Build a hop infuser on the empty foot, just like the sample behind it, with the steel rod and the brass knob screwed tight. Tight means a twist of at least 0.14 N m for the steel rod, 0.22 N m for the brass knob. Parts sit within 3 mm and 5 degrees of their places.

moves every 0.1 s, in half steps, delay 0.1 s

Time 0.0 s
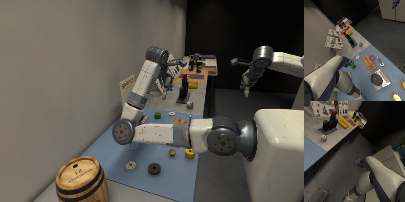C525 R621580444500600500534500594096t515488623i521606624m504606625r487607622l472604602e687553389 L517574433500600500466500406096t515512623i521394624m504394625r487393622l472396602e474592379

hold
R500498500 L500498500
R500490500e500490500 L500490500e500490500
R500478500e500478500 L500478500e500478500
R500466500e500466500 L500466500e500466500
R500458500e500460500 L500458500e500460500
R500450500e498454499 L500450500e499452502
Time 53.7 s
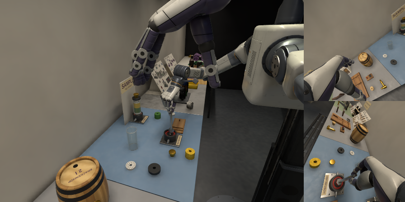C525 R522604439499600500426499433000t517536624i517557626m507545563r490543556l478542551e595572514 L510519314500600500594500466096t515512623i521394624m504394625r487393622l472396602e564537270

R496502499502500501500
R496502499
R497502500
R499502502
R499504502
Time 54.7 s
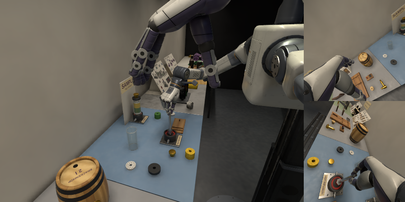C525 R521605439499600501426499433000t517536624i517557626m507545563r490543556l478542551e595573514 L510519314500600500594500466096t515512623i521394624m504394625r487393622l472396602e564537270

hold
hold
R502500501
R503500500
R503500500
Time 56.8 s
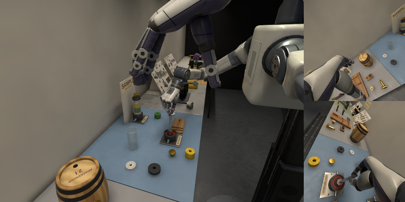C525 R522606439499600501426499433000t516536624i516556625m507545563r490543556l478542551e596573514 L510519314500600500594500466096t515512623i521394624m504394625r487393622l472396602e564537270

R500500500
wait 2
R500498500
hold
R501500498
R501500496
hold
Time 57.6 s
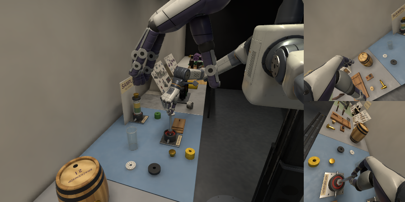C525 R522606439499600501426499433000t516536624i516556625m507545563r490543556l478542551e596573514 L510519314500600500594500466096t515512623i521394624m504394625r487393622l472396602e564537270

R500500497
hold
hold
R500498500
R500496500
R500496500
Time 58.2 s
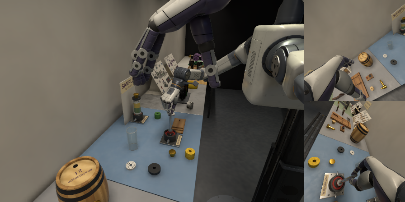C525 R522606438499600501426499433000t516536624i516556625m507545563r490543556l478542551e595573514 L510519314500600500594500466096t515512623i521394624m504394625r487393622l472396602e564537270

R500496500
R500496500
hold
hold
hold
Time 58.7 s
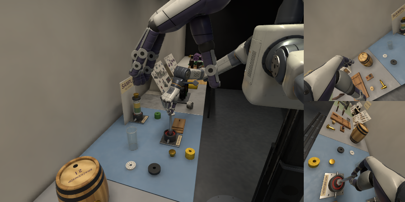C525 R522605438499600501426499433000t516536624i516556625m507545563r490543556l478542551e595573514 L510519314500600500594500466096t515512623i521394624m504394625r487393622l472396602e564537270

R500500500499500502500
R499500502497500500500
R500500503496500499500
R500500503
R499502502497500500500
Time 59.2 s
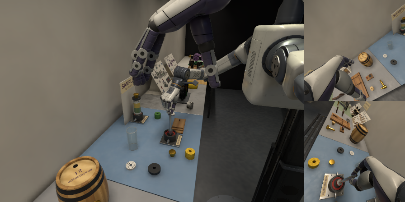C525 R522605439499600498426498433000t516536624i516556625m507545563r490543556l478542551e596573514 L510519314500600500594500466096t515512623i521394624m504394625r487393622l472396602e564537270

R499500502
hold
hold
hold
hold
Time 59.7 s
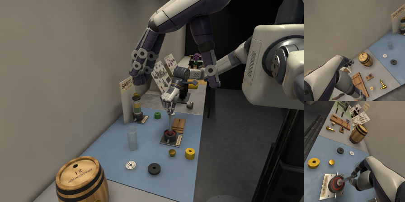C525 R522605439499600498426497433000t516536624i516556625m507545563r490543556l478542551e597573515 L510519314500600500594500466096t515512623i521394624m504394625r487393622l472396602e564537270

R500500500
R500502500
hold
hold
hold
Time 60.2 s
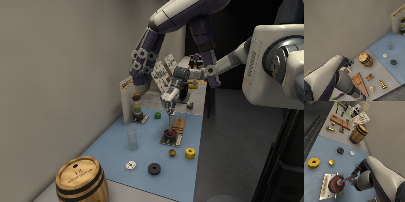C525 R522606439499600498426497433000t516536624i516556625m507545563r490543556l478542551e597573514 L510519314500600500594500466096t515512623i521394624m504394625r487393622l472396602e564537270

R502500501
hold
hold
R500502500
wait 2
R501500498
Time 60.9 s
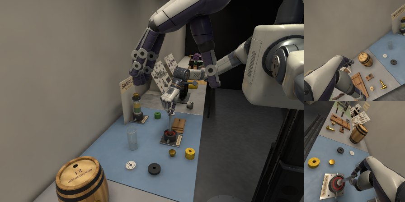C525 R522606439499600498426497433000t516536624i516556625m507545563r490543556l478542551e597573515 L510519314500600500594500466096t515512623i521394624m504394625r487393622l472396602e564537270

R501502498
hold
R500502500
hold
R500502500
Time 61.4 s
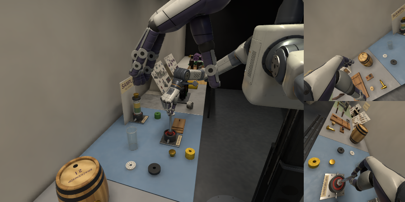C525 R522607439499600498426497433000t516536624i516556625m507545563r490543556l478542551e597574514 L510519314500600500594500466096t515512623i521394624m504394625r487393622l472396602e564537270

hold
R498500499
R498500499
R500500500
hold
R502500501
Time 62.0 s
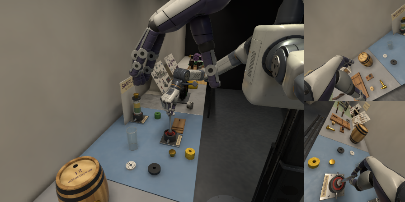C525 R522607439499600498426497433000t516536624i516556625m507545563r490543556l478542551e597574514 L510519314500600500594500466096t515512623i521394624m504394625r487393622l472396602e564537270

hold
R500502500
hold
hold
hold
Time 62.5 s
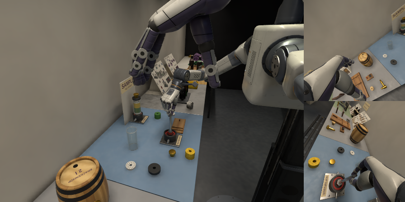C525 R522608439499600498426497433000t516536624i516556625m507545563r490543556l478542551e597574514 L510519314500600500594500466096t515512623i521394624m504394625r487393622l472396602e564537270

hold
hold
R502500501
hold
R500502500
hold
Rt501519493
R500502500
hold
R500504500
R500500500
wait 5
Rt501505498i501495498m500500501r500500501l500500501
Rt500496500i500504500m500500502r500499502l500499502
Rt499495500i501504500m500500503
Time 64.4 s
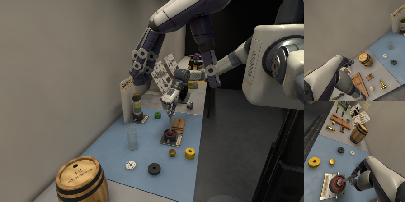C525 R522608439499600498426497433001t516535624i516557625m507545563r490543556l478542551e597574514 L510519314500600500594500466096t515512623i521394624m504394625r487393622l472396602e564537270

Rt495497500i504503500r500499502l501499502
Rt491501500i508499500m500500502r500500502
Rt490505500i509496500m500499502r500500502l501500502
Rt493506500i506495500
Rt500507500i501493499m500500502r500500501
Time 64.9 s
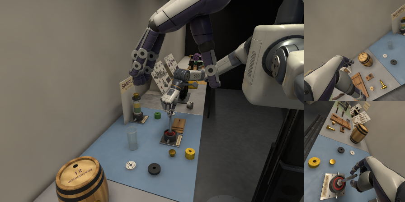C525 R522608439499600498426497433002t506534624i526558625m507544567r490542560l479540554e597574514 L510519314500600500594500466096t515512623i521394624m504394625r487393622l472396602e564537270

Rt506510499i496490498r500500501
Rt510511498i495489497l500500501
Rt510506499i496492498
Ri497493497
Rt510506498i497493496m500500501r500500501
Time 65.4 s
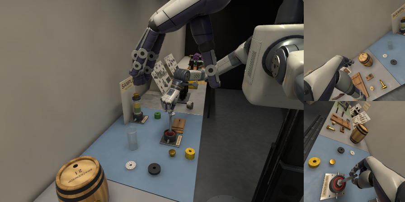C525 R522608439499600497426497433000t508539624i524553626m507545568r490542561l479540555e597574514 L510519314500600500594500466096t515512623i521394624m504394625r487393622l472396602e564537270

Rt510508497i497492496
Ri496491496
hold
Rt510510497i497490496
hold
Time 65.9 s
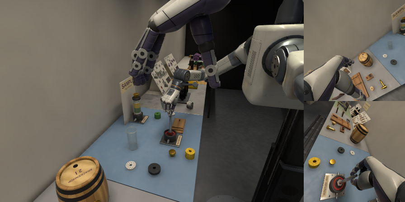C525 R522608439499600497426497433000t510536624i519556626m506545569r490542562l479540555e597574514 L510519314500600500594500466096t515512623i521394624m504394625r487393622l472396602e564537270

Rt509512496
Rt505499500i498501500
Rt504496500i498504500
Ri498504500
Rt498498499i502503499
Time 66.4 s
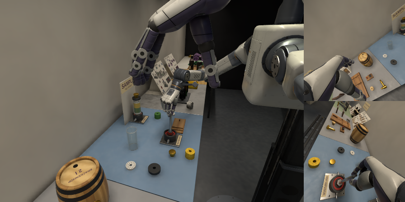C525 R522608439499600498426497433004t516533625i516559626m507545569r490542562l479540555e597574514 L510519314500600500594500466096t515512623i521394624m504394625r487393622l472396602e564537270

Rt493500500i507500500
Rt489503500i510497500
Rt491505500i509495500
Rt497507499i504494499
Rt504509499i498492498
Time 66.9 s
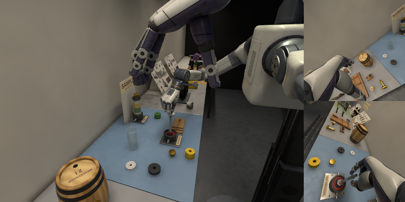C525 R522608439499600498426497433001t505535624i526557625m507545569r490542562l479540555e597574514 L510519314500600500594500466096t515512623i521394624m504394625r487393622l472396602e564537270

Rt509511498i495489497
Rt510507499i495492498
hold
hold
Rt509507498i497492497
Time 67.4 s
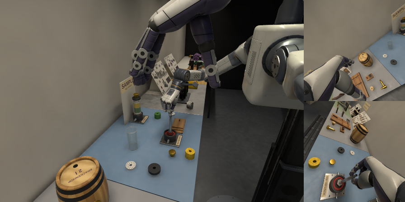C525 R522608439499600497426497433000t508538624i523554626m507545569r490542562l479540555e597574514 L510519314500600500594500466096t515512623i521394624m504394625r487393622l472396602e564537270

Rt510508497i497491496
Rt510509497i496491496
hold
Rt509511496
Ri499489496
